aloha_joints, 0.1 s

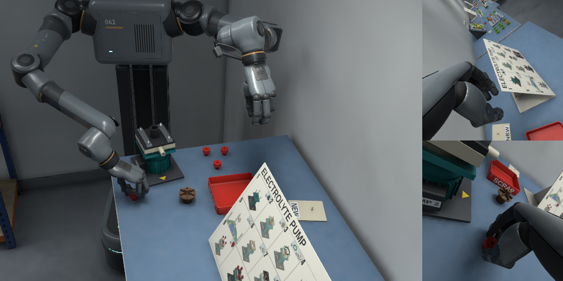R joints 68 33 -79 79 99 -43 -36, 585 44 29, -1 0 -100, 10 99 0, 21, tips 17 26 123, 25 63 125, 6 64 124, -13 40 66. L joints 57 74 -33 94 62 -86 47, 655 397 367, -1 0 -100, -94 -34 1, 24, tips 17 -26 124, 25 -67 124, 6 -67 124, -13 -41 66. Torso joints 684. Base. Camera 1760 263 1066, -82 1 -58, 0 100 2
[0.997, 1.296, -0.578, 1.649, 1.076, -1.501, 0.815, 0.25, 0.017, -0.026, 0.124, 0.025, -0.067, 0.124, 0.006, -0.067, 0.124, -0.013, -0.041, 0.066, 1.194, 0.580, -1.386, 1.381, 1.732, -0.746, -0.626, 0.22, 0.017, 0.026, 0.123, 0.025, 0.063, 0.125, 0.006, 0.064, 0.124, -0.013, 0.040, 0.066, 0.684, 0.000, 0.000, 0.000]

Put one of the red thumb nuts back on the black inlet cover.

[0.998, 1.297, -0.577, 1.649, 1.077, -1.503, 0.815, 0.25, 0.017, -0.026, 0.124, 0.026, -0.067, 0.124, 0.006, -0.067, 0.124, -0.013, -0.041, 0.066, 1.213, 0.586, -1.406, 1.386, 1.753, -0.735, -0.625, 0.05, 0.018, 0.040, 0.120, 0.025, 0.058, 0.123, 0.006, 0.059, 0.123, -0.013, 0.040, 0.063, 0.683, 0.000, 0.000, 0.000]
